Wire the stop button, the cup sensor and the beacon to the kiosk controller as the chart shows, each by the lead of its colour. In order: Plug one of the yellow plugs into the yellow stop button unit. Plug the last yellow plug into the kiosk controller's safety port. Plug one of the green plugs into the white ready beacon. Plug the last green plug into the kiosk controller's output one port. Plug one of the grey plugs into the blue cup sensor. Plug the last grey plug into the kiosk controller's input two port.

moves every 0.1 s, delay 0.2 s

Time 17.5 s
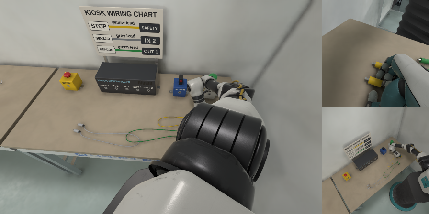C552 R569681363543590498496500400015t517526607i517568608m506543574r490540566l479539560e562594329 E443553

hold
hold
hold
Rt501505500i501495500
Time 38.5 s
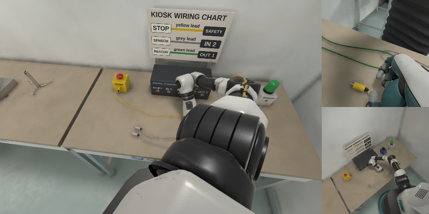C552 R553672358542591496491500400015t517525606i517568608m506543574r490540566l479539559e565589330 E443553

R514515498500499500500
R509514498
R503511499
R500508499
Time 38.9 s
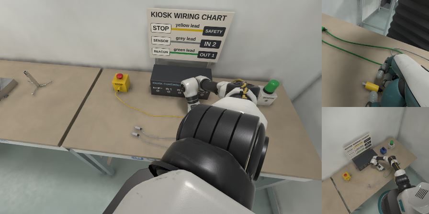C552 R559677358542591496492500400015t517525606i517568608m506543574r490540566l479539559e565592328 E443553

R498503499
R498500499
hold
hold
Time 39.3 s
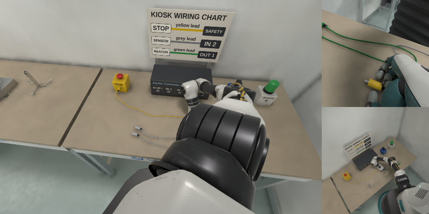C552 R560682358542591496492500400015t517525606i517568608m506543574r490540566l479539559e563595328 E443553

Rt501505500i501495500
hold
Ri501495500
Rt500502500i500495500
Rt500502500i500495500
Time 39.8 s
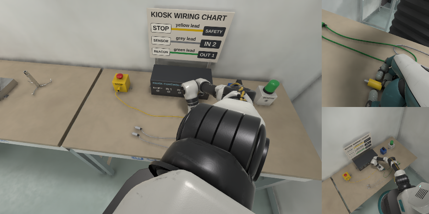C552 R560682358542591497492500400010t517528607i518564608m506543574r490540566l479539559e563595328 E443553

Rt500502500i500495500
Rt500503500i501495500
Rt500499499i500499499
Rt501508496i502492495m500500498r500500499l500500499
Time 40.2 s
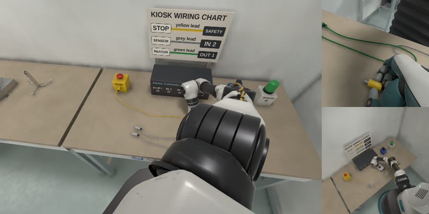C552 R560682358542591497492500400005t518531607i518559608m506543574r490540566l479539559e563595328 E443553

Rt502516491i503485490m500500497r500500497l500500497
Rt503522488i504481487m500500497
Rm500500497r500500497
Rt502521487i504480486m500500497r500500497l501501497
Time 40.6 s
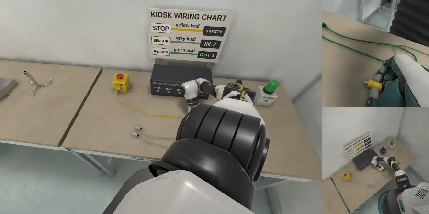C552 R560682358542591497492500400002t518533606i519557607m507543573r490540565l479539558e563595328 E443553

Ri504479486m500500497
Rm500500497r500500497
R499496499m500500497r500500497l500500498
R499487500500499500500
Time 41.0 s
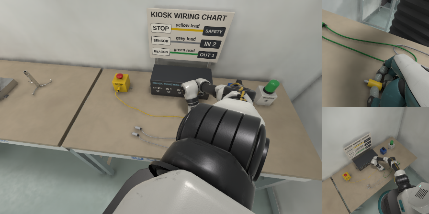C552 R560682358542591497492500400001t518534606i519558608m507543569r490540561l479540555e563595328 E443553

R496477503501497500500m500500497r500501497l500500498
R486473514504490500500
R473475527506481500500
R461481537509474501500m500501498r499501499l500501499
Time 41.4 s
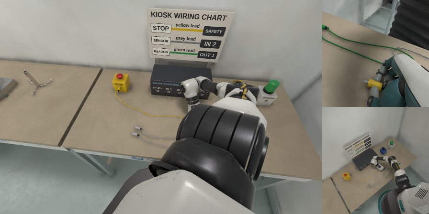C552 R560679358542591497493500400001t518534606i519557608m507543566r491540558l479540553e565591329 E443553

R455488542511469502500
R452493541511467503500
R450495538511465505500m500501500r500502499l500501499
R448496533511464507500
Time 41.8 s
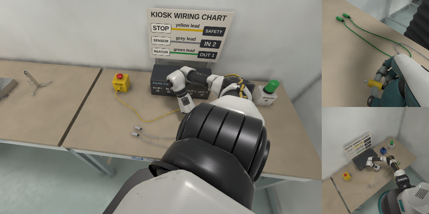C552 R547670372538590520524511403001t518534606i519558608m507544563r490541557l479540551e560591332 E443553

R448496526510465508500
R446496519509464509500
R448498513507465510500
R451504509505467510500
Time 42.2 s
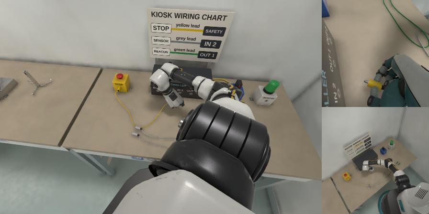C552 R523668390509587549569530435002t518534606i519558608m507545563r490543556l478542550e553597332 E443553

R456510506504470509500
R466511503503477508500
R476509500501485506500
R488506499500492503500
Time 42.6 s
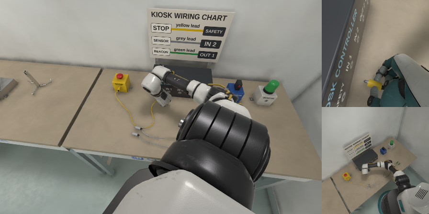C552 R501670395472581552586545476002t518534606i519558608m507545563r490543556l478542550e551601330 E443553

R496502499500497501500
hold
hold
hold
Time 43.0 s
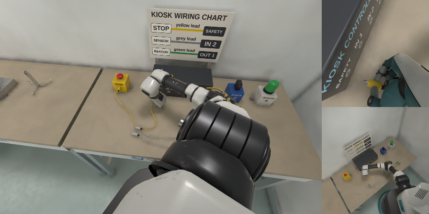C552 R494672396461579548586550489002t518534606i519558608m507545563r490543556l478542550e550603329 E443553

hold
R501498503499500500500
R502498508498501500500
R503497513498501501500
R503497516497501501500
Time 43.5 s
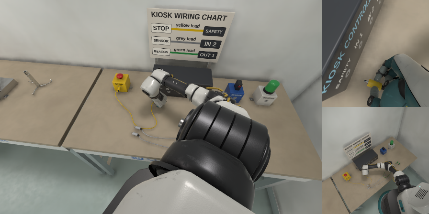C552 R494673396461579547586550489002t518534606i519558608m507545563r490543556l478542550e550603329 E443553

R503497515498500500500
R501498511
R501498508500501500500
R501497507t503520487i505479484
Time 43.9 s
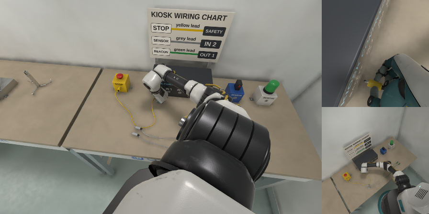C552 R495672402461580545585550486002t518534606i519558608m507545563r490543556l478542550e547601332 E443553

R501497507498503500500
R501496507497505500500
R501497507498505500500
R500498507499504500500
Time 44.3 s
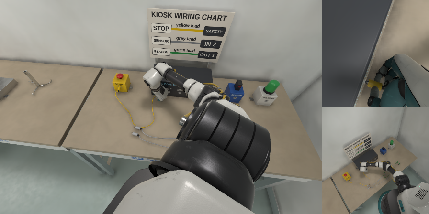C552 R496672406461581544585550483002t517534606i518558608m507545563r490543556l478542550e544601333 E443553

R501499507
R503499507
R503498506500501500500
R503497506
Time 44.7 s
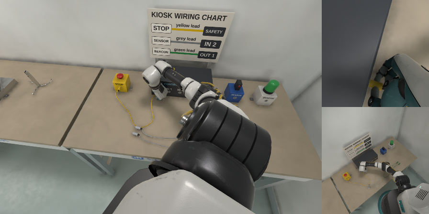C552 R496672408463582544584550477002t517535606i518558608m507545563r490543556l478542550e541601335 E443553

R503497506
R502497507500501499500
hold
hold
